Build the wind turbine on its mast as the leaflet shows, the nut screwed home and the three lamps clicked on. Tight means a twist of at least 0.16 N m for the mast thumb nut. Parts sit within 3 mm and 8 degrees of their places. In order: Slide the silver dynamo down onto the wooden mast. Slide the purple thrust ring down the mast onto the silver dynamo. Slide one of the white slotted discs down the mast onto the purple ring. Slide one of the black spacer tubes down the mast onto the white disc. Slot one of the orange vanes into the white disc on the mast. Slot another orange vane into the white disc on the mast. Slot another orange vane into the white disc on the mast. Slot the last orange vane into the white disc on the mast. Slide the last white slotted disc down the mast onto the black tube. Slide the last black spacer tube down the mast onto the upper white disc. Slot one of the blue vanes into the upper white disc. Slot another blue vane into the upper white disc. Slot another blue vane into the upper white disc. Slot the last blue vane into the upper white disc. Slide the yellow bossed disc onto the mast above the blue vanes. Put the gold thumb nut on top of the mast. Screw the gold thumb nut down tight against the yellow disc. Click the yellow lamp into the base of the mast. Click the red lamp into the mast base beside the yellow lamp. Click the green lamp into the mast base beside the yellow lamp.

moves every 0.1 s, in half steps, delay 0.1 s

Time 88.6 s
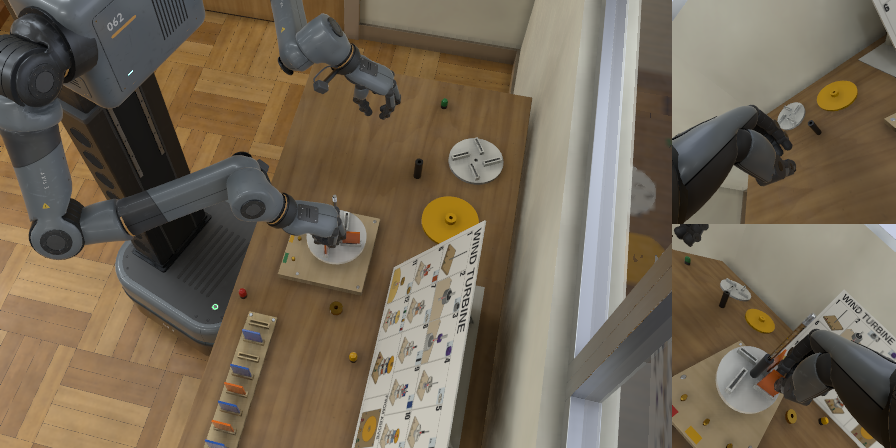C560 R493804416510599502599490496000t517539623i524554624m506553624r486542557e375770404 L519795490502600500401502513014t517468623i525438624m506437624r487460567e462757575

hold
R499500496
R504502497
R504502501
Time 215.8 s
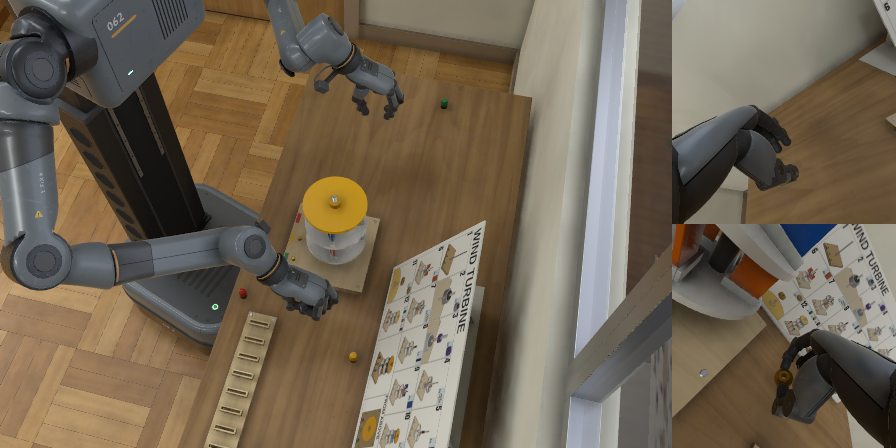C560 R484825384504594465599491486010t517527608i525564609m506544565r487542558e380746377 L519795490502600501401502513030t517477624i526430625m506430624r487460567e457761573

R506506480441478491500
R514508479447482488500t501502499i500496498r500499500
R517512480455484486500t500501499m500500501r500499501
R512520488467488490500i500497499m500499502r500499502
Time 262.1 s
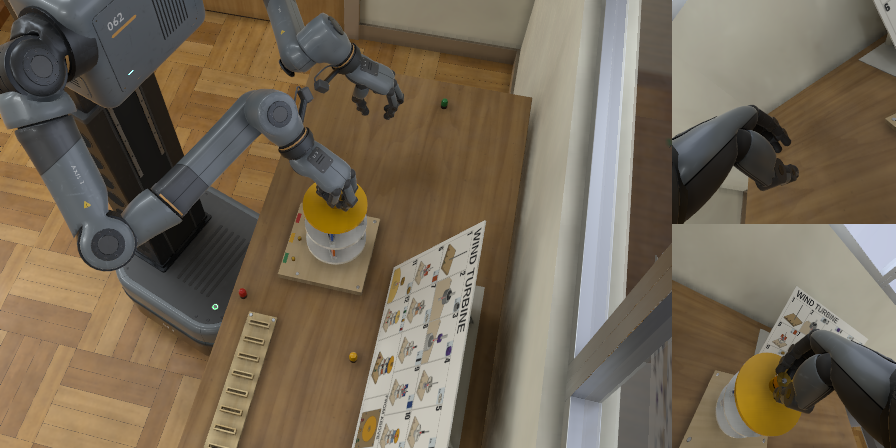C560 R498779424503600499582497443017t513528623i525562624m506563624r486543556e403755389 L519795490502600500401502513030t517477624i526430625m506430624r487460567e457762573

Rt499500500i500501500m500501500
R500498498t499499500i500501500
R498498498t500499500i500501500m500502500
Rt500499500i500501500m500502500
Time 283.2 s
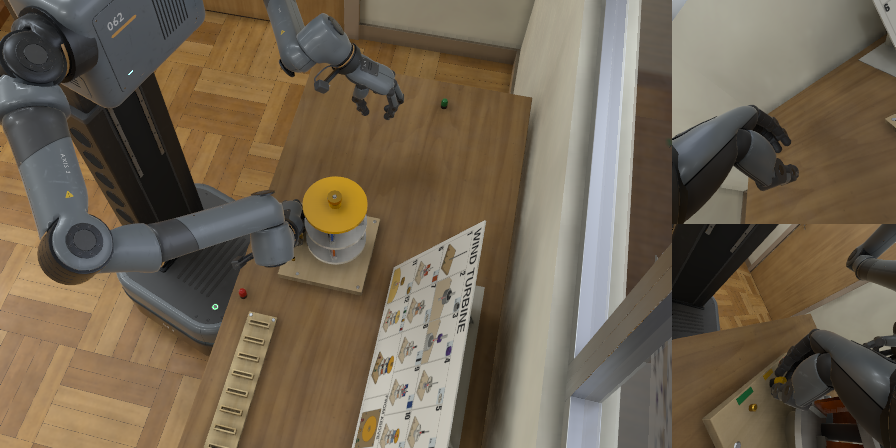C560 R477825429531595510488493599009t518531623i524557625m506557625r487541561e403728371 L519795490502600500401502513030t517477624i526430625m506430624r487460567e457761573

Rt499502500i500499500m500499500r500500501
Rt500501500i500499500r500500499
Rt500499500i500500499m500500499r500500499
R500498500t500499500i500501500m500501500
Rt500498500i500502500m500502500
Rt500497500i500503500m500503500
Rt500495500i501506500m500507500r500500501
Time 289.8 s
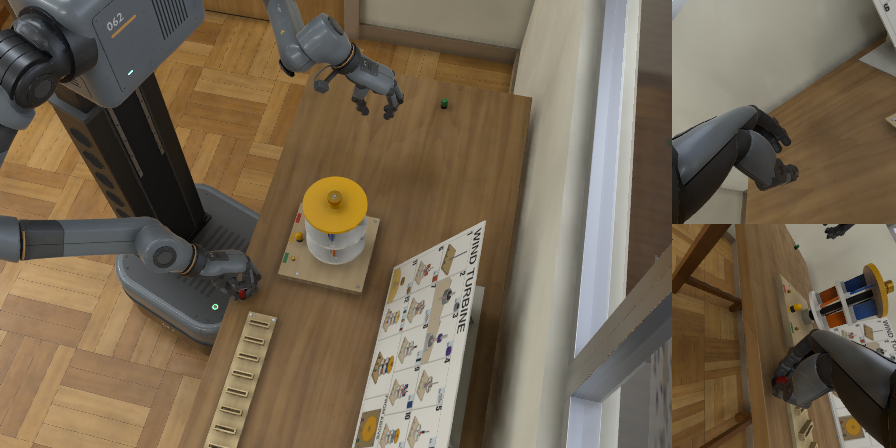C560 R448830399520592466589497545008t516533624i524557625m506558625r487540560e338748392 L519795490502600500401502513030t517477624i526430625m506430624r487460567e457762573

Rr500501498 L500500500
hold
R500492500t503517495i499489496m500494497r500501499
R502474502r500501499
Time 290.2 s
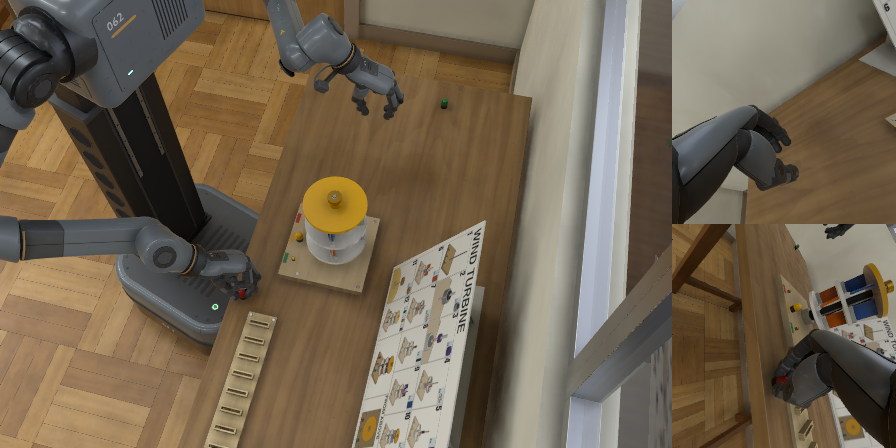C560 R448830399520592466589497545008t516533624i524557625m506558625r487541558e338747392 L519795490502600500401502513030t517477624i526430625m506430624r487460567e457762573

R510460518500498500500r500501499
R523454542500496500500r500501499
R533458567500492500500
R545466585502490500500
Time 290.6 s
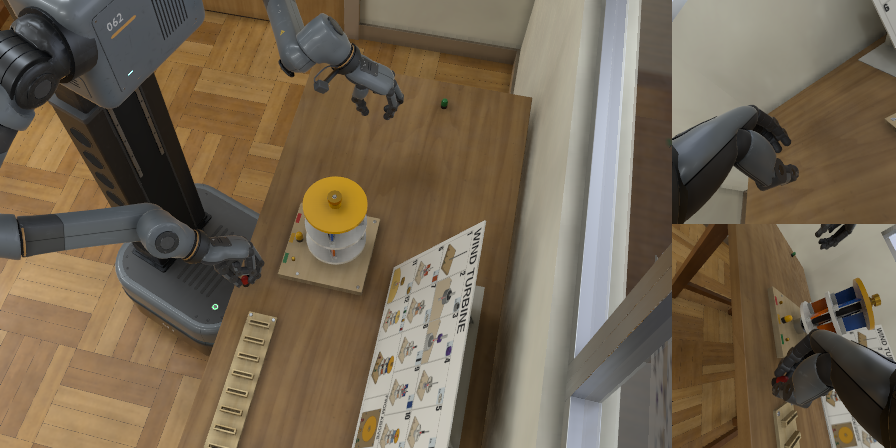C560 R452821407521592466588497548007t517533624i524557625m506558624r486543556e341747390 L519795490502600500401502513030t517477624i526430625m506430624r487460567e457762573

R553478596502490500500
R556492597502490500500
R556504597502488500500
R556512597502488500500
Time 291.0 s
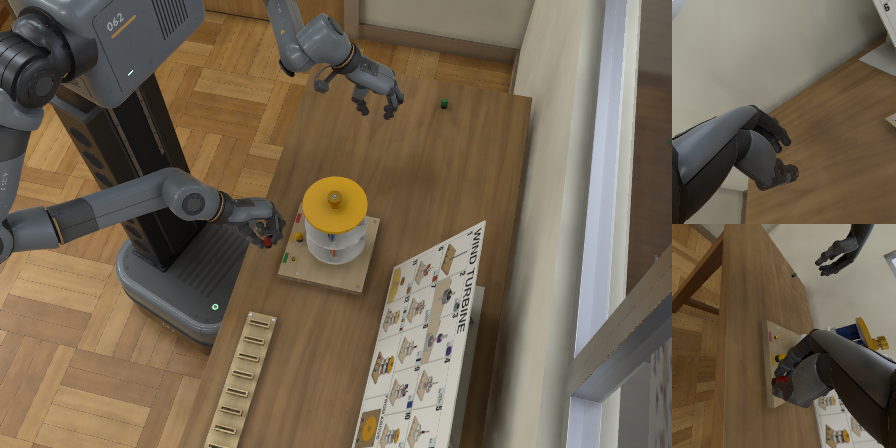C560 R464819428524592469584497555007t517533624i524557625m506558624r486543556e353759395 L519795490502600501401502513030t517477624i526430625m506430624r487460567e457762573

R555514583502490500500
R555514561502492500500
R552514535
R543512510
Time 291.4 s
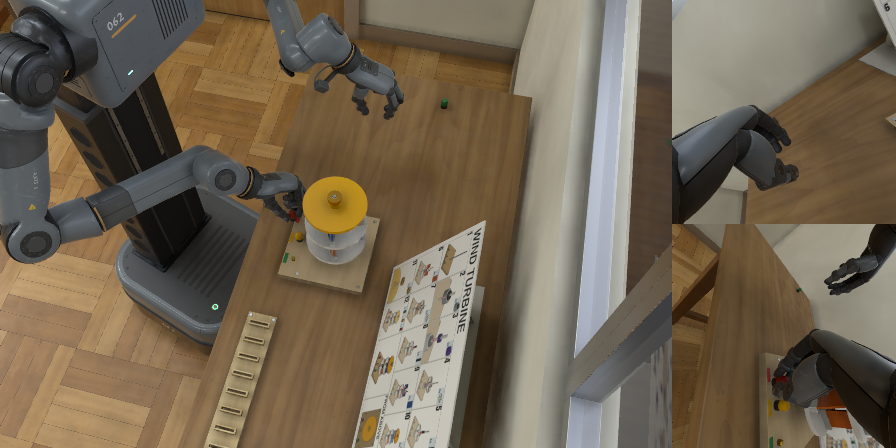C560 R476822442525592471580496559007t517533624i524557625m506558624r486543556e366768401 L519795490502600500401502513030t517477624i526430625m506430624r487460567e457762573

R528508497
R513502495
R502500498
hold
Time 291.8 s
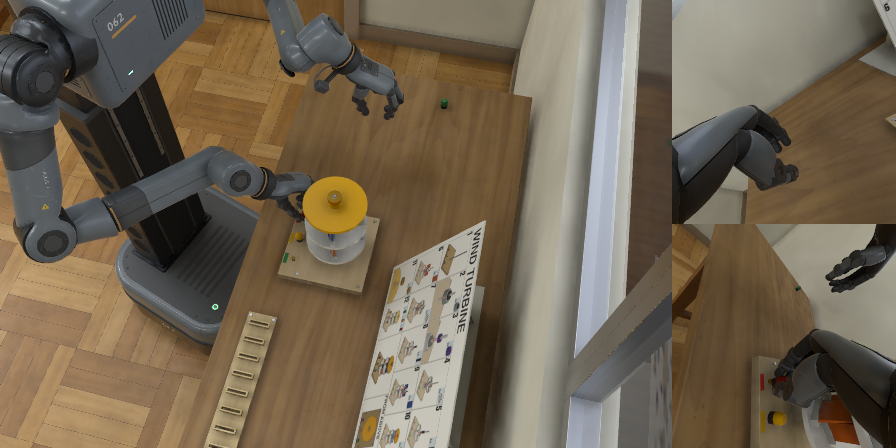C560 R480823441526592472580496559007t517533624i524557625m506558624r486543556e370768401 L519795490502600500401502513030t517477624i526430625m506430624r487460567e457762573

hold
hold
R500502502502498502500
R499502504505498503500
R498502502
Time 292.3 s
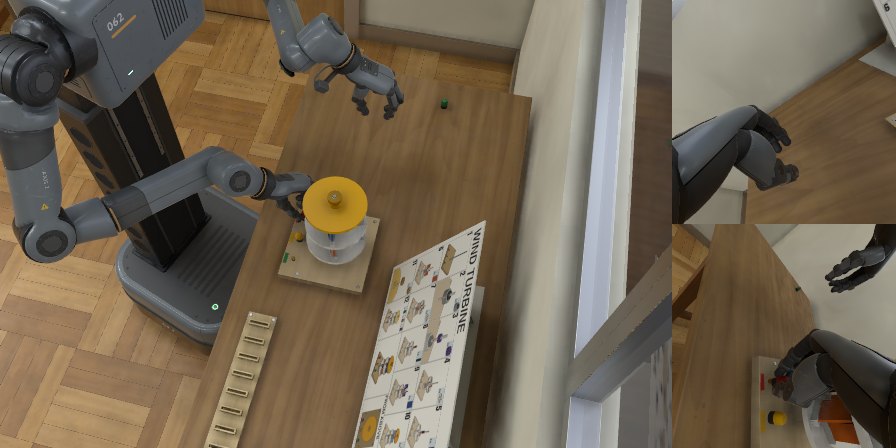C560 R480823442525593473580496560007t517533624i524557625m506558624r486543556e370768401 L519795490502600500401502513030t517477624i526430625m506430624r487460567e457762573

R498504502i499488496
R498506500
R500508500
R500510500
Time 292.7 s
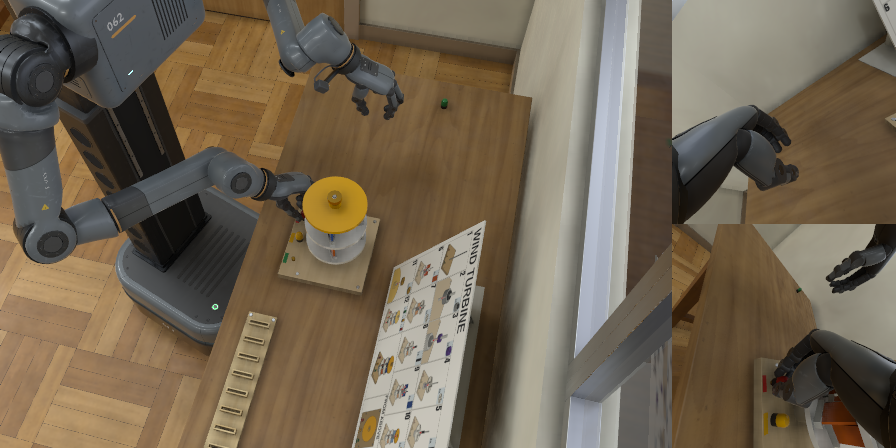C560 R480824442525593474580496560007t517533624i524556626m506557624r486543556e370768401 L519795490502600500401502513030t517477624i526430625m506430624r487460567e457762573

R500510500
R498506498
hold
hold
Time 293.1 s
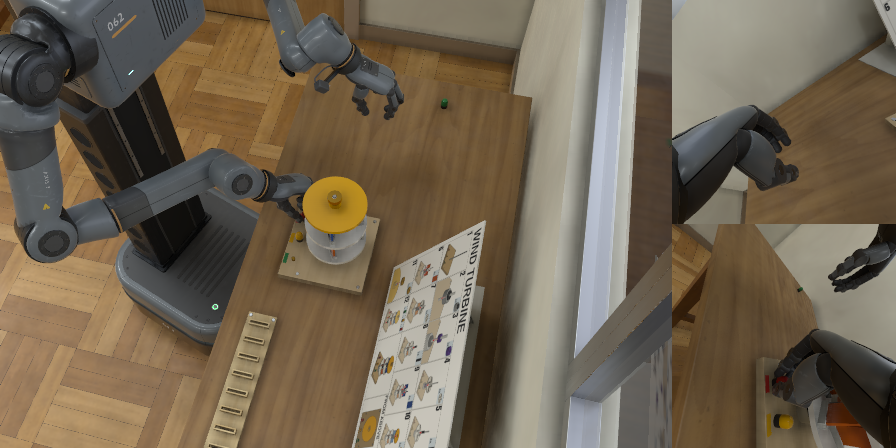C560 R480825442525593474580496560007t517533624i524556626m506558624r486543556e370768401 L519795490502600500401502513030t517477624i526430625m506430624r487460567e457762573

R500506500
R502508500
R500508500
R498508500
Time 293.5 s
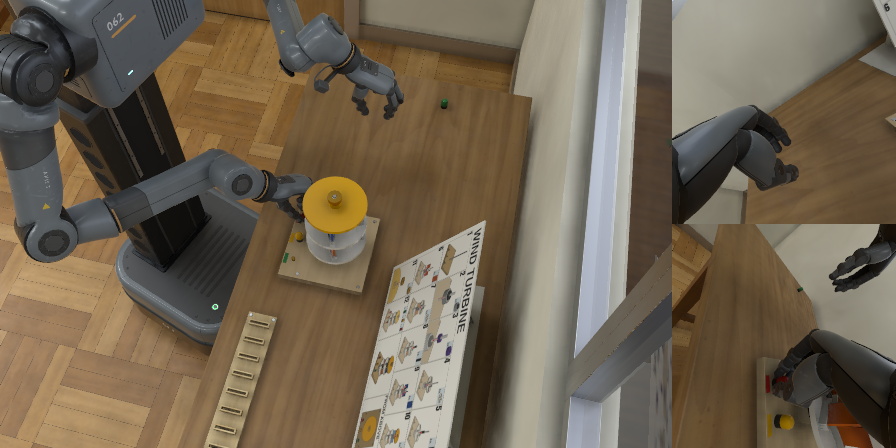C560 R480826442525593474580495560007t516533624i524556626m506558624r486543556e370769402 L519795490502600500401502513030t517477624i526430625m506430624r487460567e457762573

R498508500
R498510498
Rt503516495i499488495m500495498
R500510498
hold
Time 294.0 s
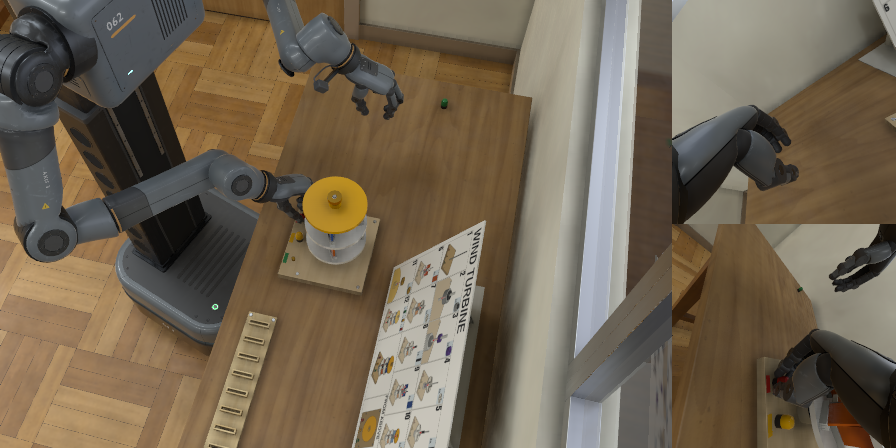C560 R480826442525593474580495560007t516533624i524555625m506558624r486543556e370769402 L519795490502600500401502513030t517477624i526430625m506430624r487460567e457762573

hold
R500504498t503514496i499490496m500496499
R500500498t503511497i499492497m500498500
R500498500t503509497i499493497
R500494500t502507498i499494498m500499499
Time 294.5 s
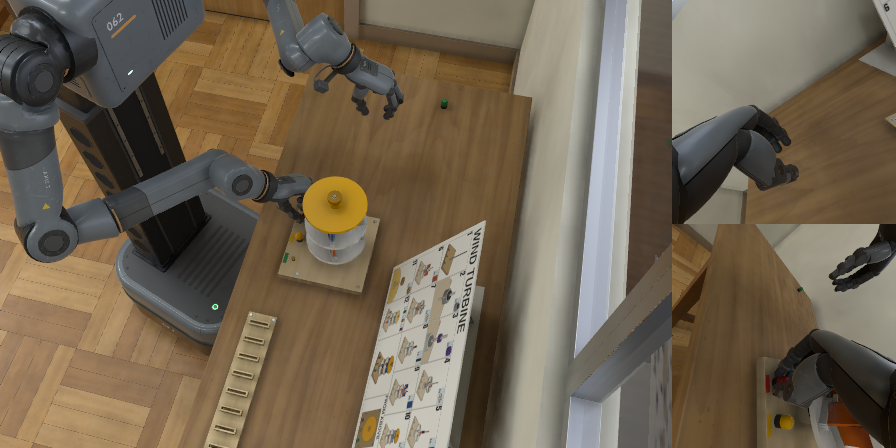C560 R480826442525593474580496560008t517533624i524556625m506558625r486543556e370769401 L519795490502600500401502513030t517477624i526430625m506430624r487460567e457762573

R498492500t502506498r500500501
R498490500t501505499i500495498r500499502
Rr500499503
R500492500t500504499r500499503
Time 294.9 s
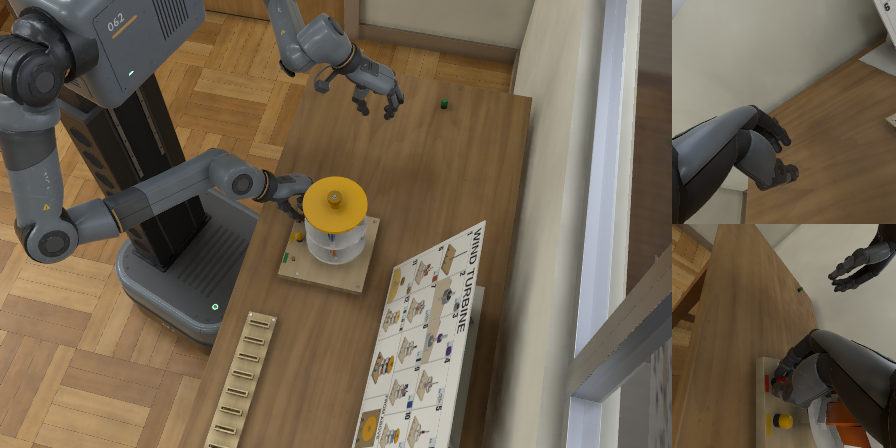C560 R480825442524593474580496560008t518533624i524556625m506559625r487542558e370768401 L519795490502600500401502513030t517477624i526430625m506430624r487460567e457762573

R500494500i500496499
Rt499503499r500500502
Ri500497499r500500501
Rt500501500i500499500m500499500r500500499
Rt500499500i500501500m500501500r500500499
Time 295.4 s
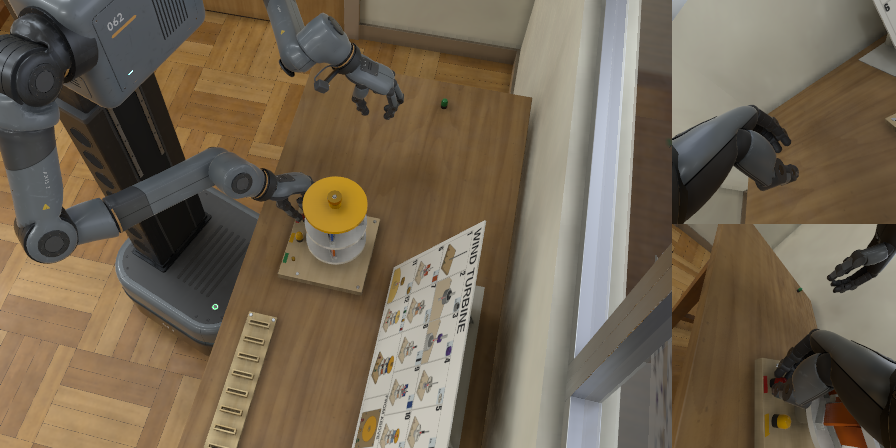C560 R480824442525593474580496560009t517532624i524556625m506559625r487542560e370768401 L519795490502600500401502513030t517477624i526430625m506430624r487460567e457762573

Rt500499500i500501500m500502500
Rt500498500i500502500m500503500
Rt500498500i500503500m500503500
Rt500495500i501508500m500505500r500500501
